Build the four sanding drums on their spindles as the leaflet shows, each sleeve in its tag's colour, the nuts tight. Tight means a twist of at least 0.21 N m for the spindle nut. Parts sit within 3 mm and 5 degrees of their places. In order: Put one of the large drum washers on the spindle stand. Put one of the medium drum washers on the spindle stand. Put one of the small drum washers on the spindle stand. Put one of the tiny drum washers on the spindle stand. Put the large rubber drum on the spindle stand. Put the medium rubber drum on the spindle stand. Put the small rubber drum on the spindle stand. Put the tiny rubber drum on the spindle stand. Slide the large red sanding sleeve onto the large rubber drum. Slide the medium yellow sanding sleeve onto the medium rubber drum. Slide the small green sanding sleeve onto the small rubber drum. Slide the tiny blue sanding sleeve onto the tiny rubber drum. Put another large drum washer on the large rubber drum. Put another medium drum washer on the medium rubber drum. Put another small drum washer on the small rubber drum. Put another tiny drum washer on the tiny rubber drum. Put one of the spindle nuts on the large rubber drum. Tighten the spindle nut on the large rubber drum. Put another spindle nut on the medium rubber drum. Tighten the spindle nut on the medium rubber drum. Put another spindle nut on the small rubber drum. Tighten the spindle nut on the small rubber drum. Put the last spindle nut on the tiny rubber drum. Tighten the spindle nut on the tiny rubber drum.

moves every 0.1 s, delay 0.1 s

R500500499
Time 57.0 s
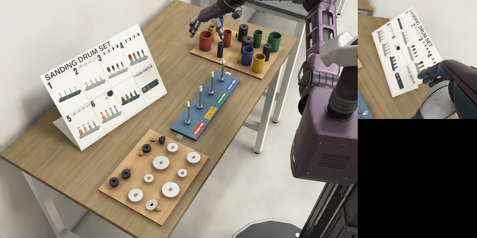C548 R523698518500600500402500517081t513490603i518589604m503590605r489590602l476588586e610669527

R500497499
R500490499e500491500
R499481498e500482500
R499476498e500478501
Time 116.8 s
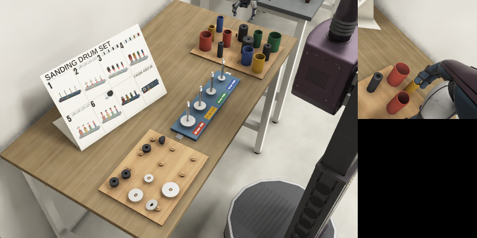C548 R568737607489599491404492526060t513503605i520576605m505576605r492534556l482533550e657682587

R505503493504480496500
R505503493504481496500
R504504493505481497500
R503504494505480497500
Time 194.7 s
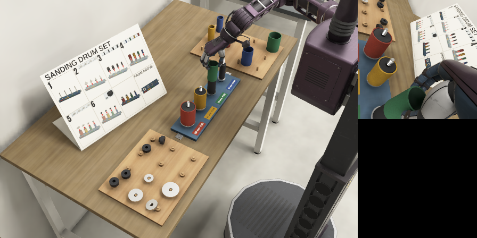C548 R532742533499600501403500476032t513516605i520560605m505561605r492536549l482534544e605696583

Rt501519496i499490498m500492498l500500499
R500501499t501520495m500491497r500500498
R500509498l500501498
R500519498t501518496m500492498r500501499
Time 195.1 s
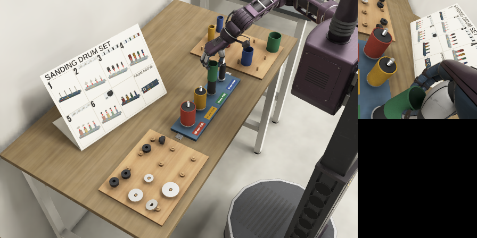C548 R532743533499600501403499476030t513517604i520560605m505560605r491535548l481534544e605696583

R500529499t501516497i499491498m500493498
R500533499t501514497i499492498m500494498
R500529499t501513498i499493499m500495499
R500522499t501511498i499494499m500496499
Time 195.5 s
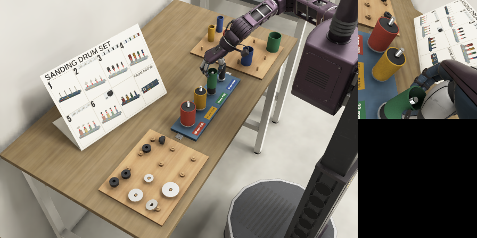C548 R532753533499600501403500476031t513517604i520559605m505560605r491536547l481535543e605702583

R500515499t501510498i499495499
R500510499t501508499m501497499
R500505499t501507499i499496499l501499501
Rr500499501
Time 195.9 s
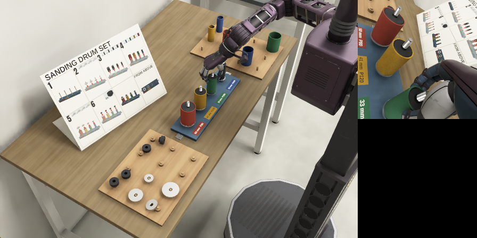C548 R532759533499600501403500476032t513516605i520560605m505561605r491536547l481535543e605707582

Rt501510498i499495499
Rt501512498i499494499m500495499
Rt501514497i499493498r500501499
Rt501516497i499492498m499493498l500501499
Rt501512498i499494499m500495499
Rt500504500i500498500m500498500r500499500l501500500
Rt500498500i500501500m501501500r500499501l500499501
Rt500496500i500503500m500503500
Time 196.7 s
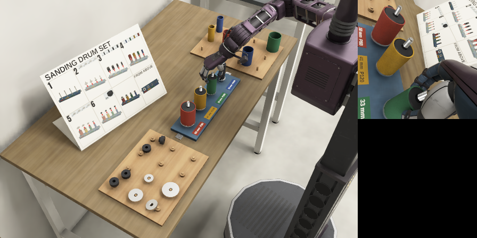C548 R532759533499600501403499476032t513516605i520560605m506561605r492536548l482535543e606707582

Rt500495500i500505500m500505500
Rt500493500i500509500m500508500r500499503l501499502
Rt500496500i500507500m500506500r500499504l501498503
Ri500504500r500499503l501499504
R499497498
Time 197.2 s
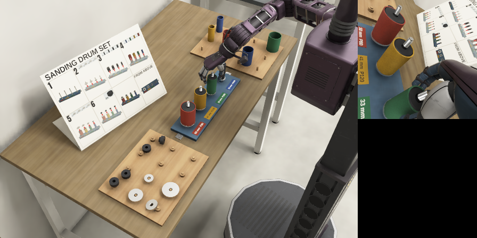C548 R532759533499600501403500476047t513509605i520569605m506569605r492534551l482533545e606707582

R499485498t500501500r500500502l500500502
R500472500
R502461508l500500502e504471507
R503459517500501500500r500500502
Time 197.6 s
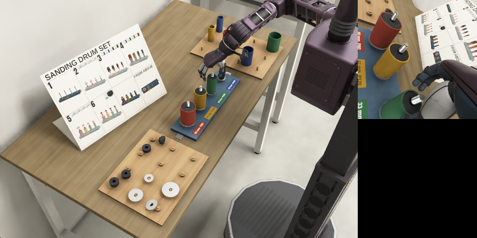C548 R531754533499600501403499476048t513509605i520569605m506570605r492534553l482533548e605704582

R504470528500508500500
R505485536500515500500
R506496546500519499500
R507499552500519500500
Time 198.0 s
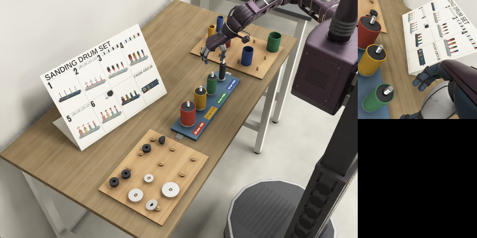C548 R533742542499600501401499483047t513510605i520569605m506570605r492534555l482533550e611696586

R508500556500519500500
R509500557500519500500
R508499558501519500500e521495504
R508500557501519500500
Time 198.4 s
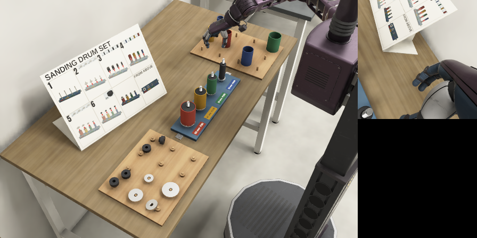C548 R536742566499600500401499513047t513510605i520569605m506570605r492534555l482533550e622696589

R508499557500519500500
R508500557500519500500
R508499557501519500500
R508499556501519500500
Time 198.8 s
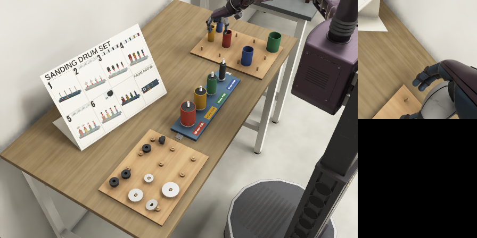C548 R539742587500600500407500536047t513510605i520569605m506570605r492534555l482533550e629695590

R508499557500519500500e501498500
R508500556500519500500e495497500
R508499557501519500500e490497500
R507500554501519500500
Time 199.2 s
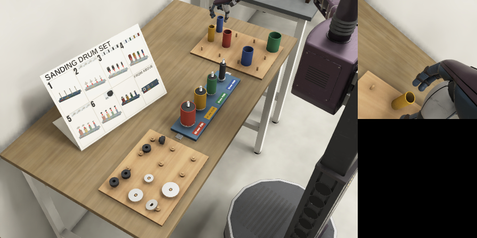C548 R543742613500600499421500562047t513510605i520569605m506570605r492534555l482533550e629694590

R505501543501520500500
R504504532501519500500
R504516529501513500500
R504528529
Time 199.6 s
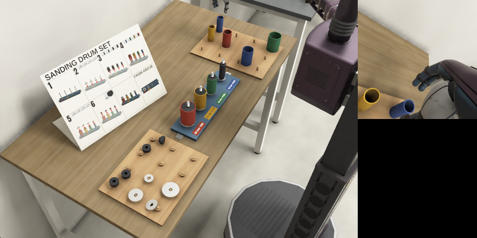C548 R546743632500600499441501580047t513510605i520569605m506570605r492534555l482533550e623694589

R503532521
R501528509
R500515501
R500505498
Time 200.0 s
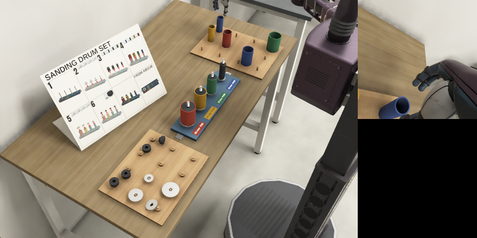C548 R547754641500600499444501583047t513510605i520569605m506570605r492534555l482533550e618700587

hold
hold
hold
R500508499t500502500i500499500m500499500
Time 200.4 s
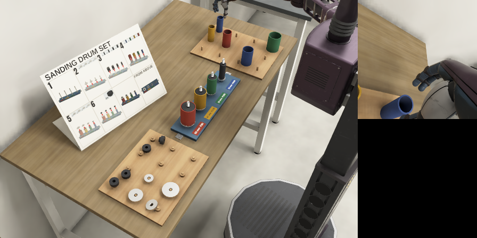C548 R547756641500600500444500583047t513510605i520569605m506570605r492534555l482533550e618701587

R501516499t500509499i500496499m499496499r500500499l500500499
R501520499t500503500i500499500m499498500r500500501l501500500
R500518499t501510499i499495500m500495500r500500499l500500499
R500511499t500498500i500499500m500499500r500500501l500500501
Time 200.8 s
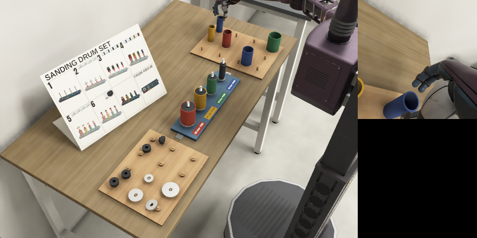C548 R548761642500600500444500583039t513515604i520567605m505567605r492534555l482533550e617704586

Rm500499500
hold
hold
hold
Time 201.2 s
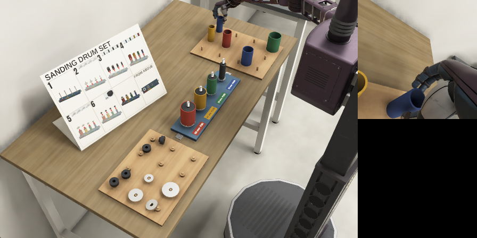C548 R548764642500600500444500583039t513514604i520566605m505566605r492534555l482533550e616706586

hold
hold
hold
R501498498
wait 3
Rt500505500i500490500m500495500
hold
